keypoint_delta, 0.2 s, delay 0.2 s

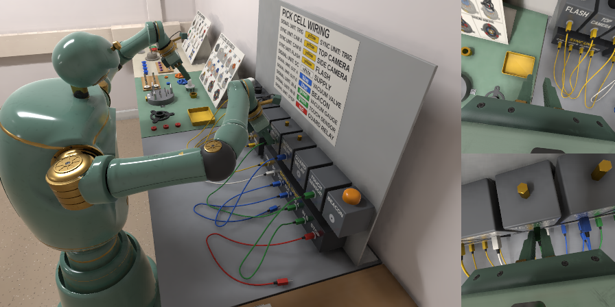R 128 565 865, 47 87 14, 29 0 -96, 12. L -183 486 1225, 48 87 14, 28 0 -96, 22. Camera 742, 0 58 81, 100 0 0

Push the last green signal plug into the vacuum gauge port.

R500501499497499515505499486 L500500500
